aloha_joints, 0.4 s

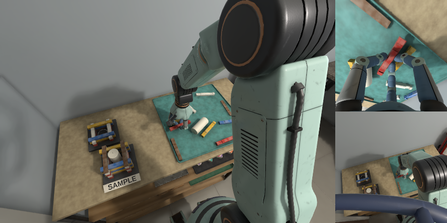R joints 3 19 120 1 33 -7, 401 -23 937, 1 0 -100, 100 6 1, 15, tips 0 -18 147, 12 9 145, -11 9 145. Torso joints 287. Base. Head -22 51. Camera 43 182 1533, 59 -23 -77, -37 -93 0
[0.055, 0.327, 2.099, 0.011, 0.585, -0.122, 0.11, 0.000, -0.018, 0.147, 0.012, 0.009, 0.145, -0.011, 0.009, 0.145, 0.287, 0.000, 0.000, 0.000, -0.378, 0.886]

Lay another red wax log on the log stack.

[-0.079, 0.264, 2.025, -0.040, 0.723, -0.200, 0.00, 0.000, -0.011, 0.144, 0.009, 0.005, 0.143, -0.008, 0.005, 0.143, 0.287, 0.000, 0.000, 0.000, -0.377, 0.885]
